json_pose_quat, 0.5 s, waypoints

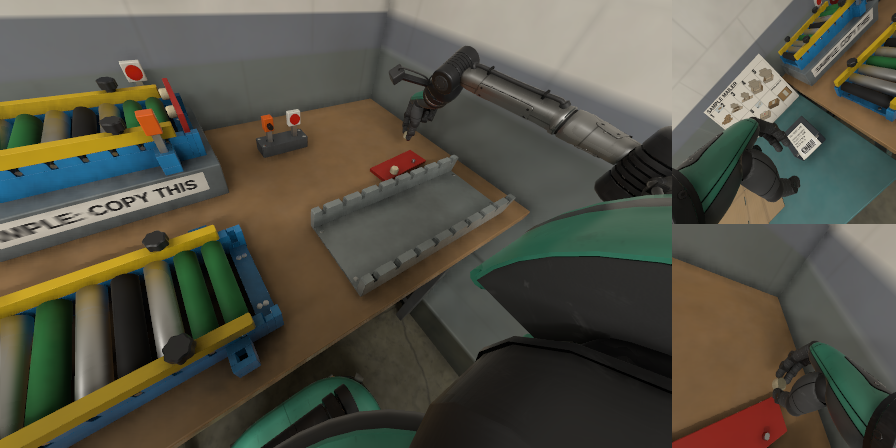R 547 -564 912, 4 -3 -100, 79 -61 5, 13, tips 15 34 124, 23 63 125, 6 62 125, -10 43 56, -22 42 51. L 274 559 1063, 1 0 -100, -98 19 -1, 46, tips 15 -16 124, 24 -78 126, 7 -77 125, -10 -40 66, -22 -39 59. Base. Head -32 42. Camera 145 -44 1245, 50 -39 -77, -52 -85 9
{"right": {"position": [0.547, -0.564, 0.912], "rotation": [0.022, 0.898, 0.439, 0.009], "gripper": 0.013, "thumb": [0.015, 0.034, 0.124], "index": [0.023, 0.063, 0.125], "middle": [0.006, 0.062, 0.125], "ring": [-0.010, 0.043, 0.056], "little": [-0.022, 0.042, 0.051]}, "left": {"position": [0.274, 0.559, 1.063], "rotation": [0.002, -0.635, 0.773, -0.004], "gripper": 0.046, "thumb": [0.015, -0.016, 0.124], "index": [0.024, -0.078, 0.126], "middle": [0.007, -0.077, 0.125], "ring": [-0.010, -0.040, 0.066], "little": [-0.022, -0.039, 0.059]}, "base": [0.000, 0.000, 0.000], "head": [-0.559, 0.733]}

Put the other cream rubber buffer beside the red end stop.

{"right": {"position": [0.491, -0.545, 0.912], "rotation": [0.019, 0.935, 0.354, 0.005], "gripper": 0.000, "thumb": [0.016, 0.045, 0.120], "index": [0.022, 0.057, 0.123], "middle": [0.006, 0.055, 0.123], "ring": [-0.011, 0.043, 0.056]}, "left": {"thumb": [0.015, -0.017, 0.124], "little": [-0.021, -0.039, 0.059]}}
